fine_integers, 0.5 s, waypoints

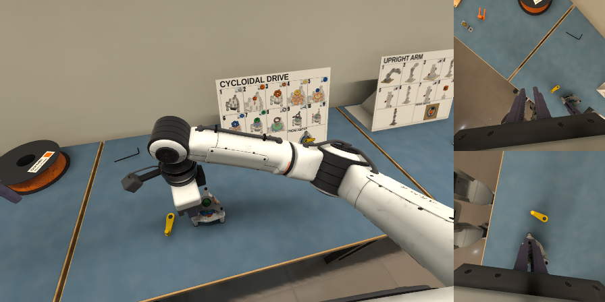R 377 47 96, 0 1 -100, 98 20 0, 7. L 330 311 305, 0 0 -100, 82 -58 0, 21. Base. Head -9 48. Camera 148 -11 571, 66 -10 -74, -15 -99 0
37732,4736,9556,-19825,-24306,-75,676,32990,31084,30526,-27895,-14446,70,2089,0,0,0,-1486,8387

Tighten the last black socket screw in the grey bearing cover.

37654,4614,9447,-18382,-25475,34,1376,32994,31064,30526,-27891,-14443,72,2089,-2,-2,-1,-1512,8380
